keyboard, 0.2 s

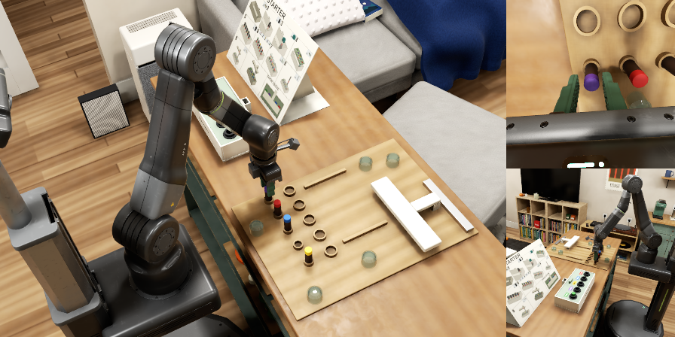R -73 1361 1121, 0 100 0, 43 0 -90, 30. Base. Camera 1432, -6 75 66, 100 8 0

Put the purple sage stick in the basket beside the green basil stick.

> r1 x30
